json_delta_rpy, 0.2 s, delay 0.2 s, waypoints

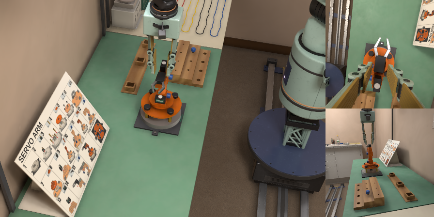R 652 532 284, 0 -2 -100, 100 1 0, 41. Base. Camera 426 1780 1339, 12 -70 -71, -98 -20 4

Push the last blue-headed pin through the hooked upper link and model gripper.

{"arm": {"position": {"x": -8.2, "y": -53.3, "z": 34.0}, "rotation": {"roll": 0.1, "pitch": 0.5, "yaw": 10.4}, "grip": 0.23}, "base": {"forward": -0.1, "left": -0.3, "turn_left": 0.0}}
